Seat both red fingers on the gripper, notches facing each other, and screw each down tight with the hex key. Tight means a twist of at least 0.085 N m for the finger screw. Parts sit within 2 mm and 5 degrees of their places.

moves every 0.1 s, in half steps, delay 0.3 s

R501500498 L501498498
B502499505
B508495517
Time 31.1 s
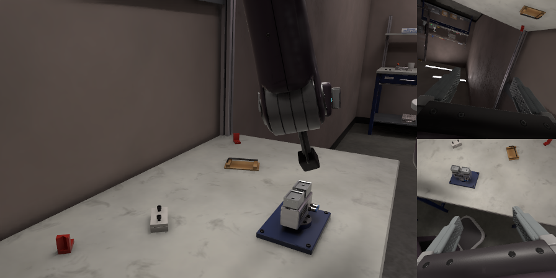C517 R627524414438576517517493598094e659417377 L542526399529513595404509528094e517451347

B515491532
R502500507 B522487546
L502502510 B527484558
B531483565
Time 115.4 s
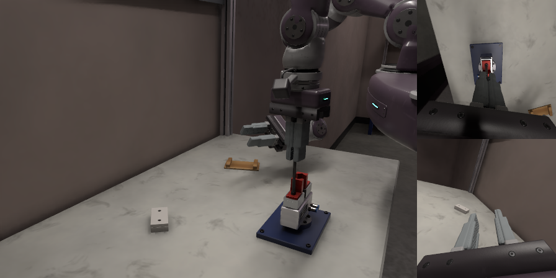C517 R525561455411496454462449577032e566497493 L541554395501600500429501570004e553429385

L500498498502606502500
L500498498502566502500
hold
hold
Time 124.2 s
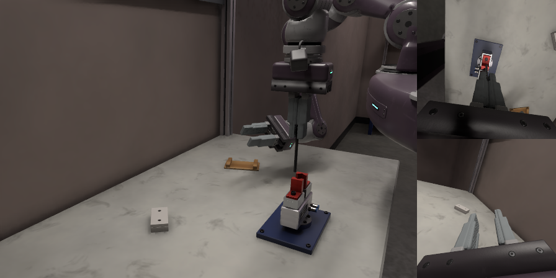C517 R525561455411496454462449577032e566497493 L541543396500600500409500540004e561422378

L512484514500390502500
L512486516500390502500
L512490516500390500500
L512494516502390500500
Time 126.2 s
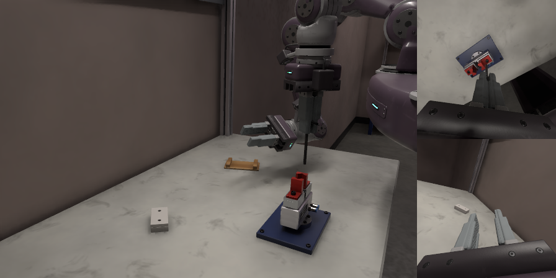C517 R525561455411496454462449577032e566497493 L550545410500600500596500528004e566424386

hold
L502514500e482504526
L504528500e476512536
L504528500e482518528
L502524498e488518516
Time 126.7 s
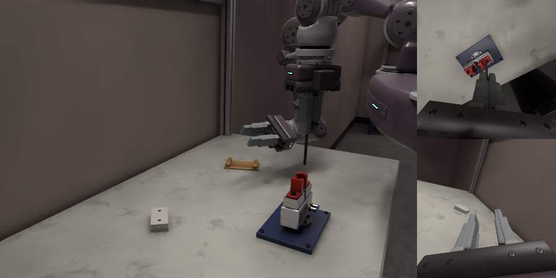C517 R525561455411496454462449577032e566497493 L550545410500600500596500529004e566424386

L502512498e494510508
L502502496
hold
hold
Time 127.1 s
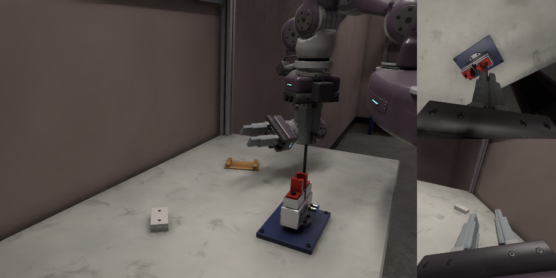C517 R525561456411496454462449577032e566497493 L550551410500600500596500529004e562427393

L500500500
L500504500
L502506498
L502508498502506500500
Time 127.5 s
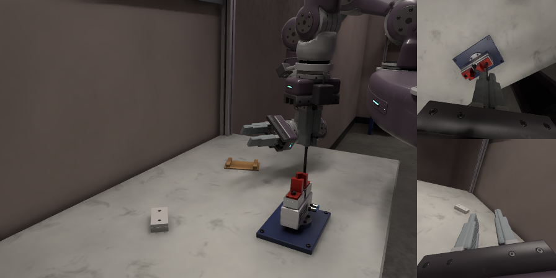C517 R525561455411496454462449577032e566497493 L550552410500600500596500529004e562428393

L500504500502548500500
L500504502502592500500
L500504502502610500500
L500504502502616500500
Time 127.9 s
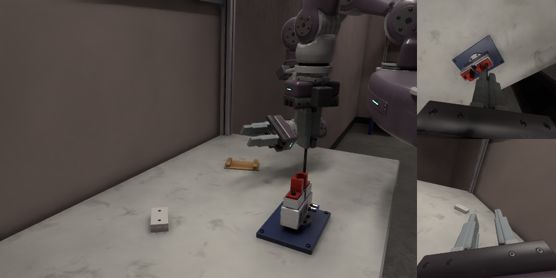C517 R525561455411496454462449577032e566497493 L550553410500600500596500527004e561429394

L500504502502616500500
L500504500504614500500
L500504500504614498500
L500504500502614500500
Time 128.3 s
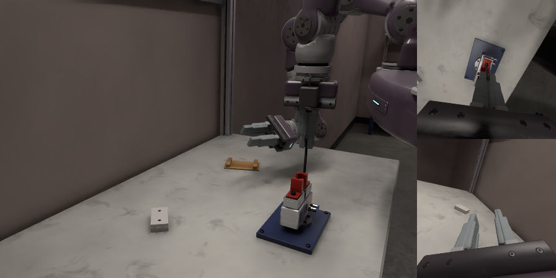C517 R525561455411496454462449577032e566497493 L550553411500600499588500452004e561429394

L500504500502612500500
L500504500502582500500
L500504500500536502500
hold
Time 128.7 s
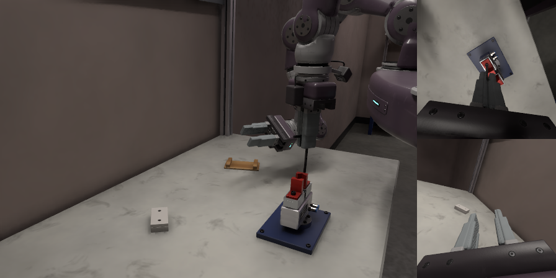C517 R525561455411496454462449577032e566497493 L550553411500600500520500402004e561429394

L500504500502502500500
hold
hold
L502496500
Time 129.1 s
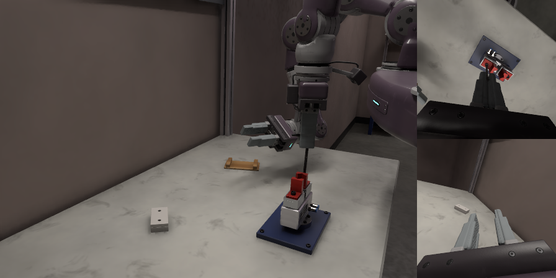C517 R525561455411496454462449577032e566497493 L550553411500600499483499401004e561429394

L502488500502492502500
L502486498500454502500
L502488496500414500500
L502490496500396500500
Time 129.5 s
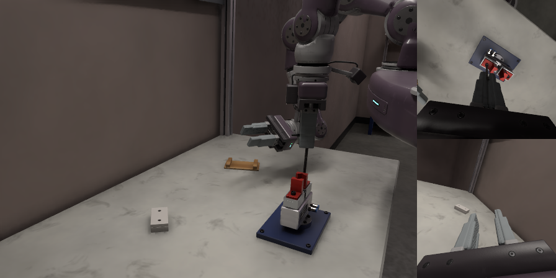C517 R525561455411496454462449577032e566497493 L550553411500600500482500402004e561429394

L500492496500394500500
L500492498500394502500
L502492500500394502500
L502492498500394500500
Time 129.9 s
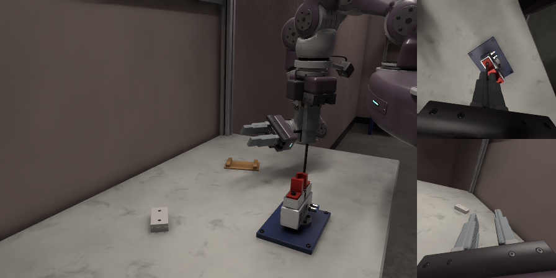C517 R525561455411496454462449577032e566497493 L550550411500600500537500407004e562427392

L502492496500394500500
L502492498500392502500
L502492498500400502500
L500494498500438500500
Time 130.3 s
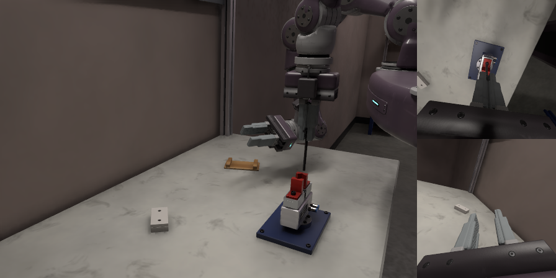C517 R525561455411496454462449577032e566497493 L550549411500600500593500463004e563426391

hold
hold
L502498498500500500500
hold
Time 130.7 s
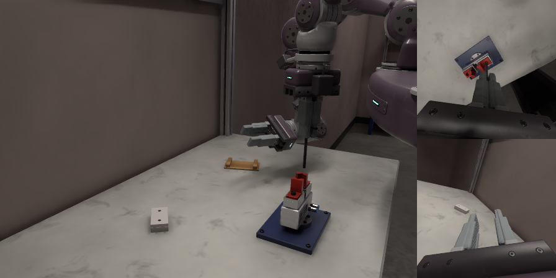C517 R525561455411496454462449577032e566497493 L550547411500600500596500529004e564425390

L498498498 B498500500
L492500500 B495500500
L486500504 B491500500
L484498506 B489500500
L482498506 B488500500
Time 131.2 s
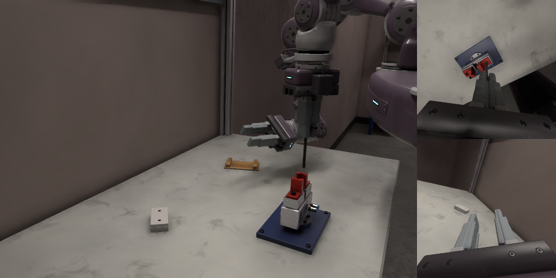C517 R525561455411496454462449577032e566497493 L550547411500600500595500530004e564425389

L482498504 B489500500
L482498504 B490500500
L488500502 B493500500
hold
